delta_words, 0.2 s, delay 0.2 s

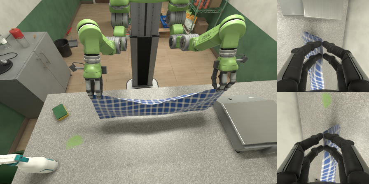R -190 471 317, -6 88 -48, -10 47 88, 0, tips 18 -6 148, 18 10 147, -18 10 148, -18 -5 148. L 393 472 362, 14 88 -46, 4 -47 -88, 0, tips 18 5 148, 18 -11 147, -18 -9 148, -18 7 148. Camera 741, 0 81 58, 100 0 0

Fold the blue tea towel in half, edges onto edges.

R right 1 down 1 near 55 tipnear 7 tipleft 1t500513494i500483492m500482492r500518491 L right 7 near 55 tipnear 7 tipright 2 close 1t500488495i500517493m500517492r500482491
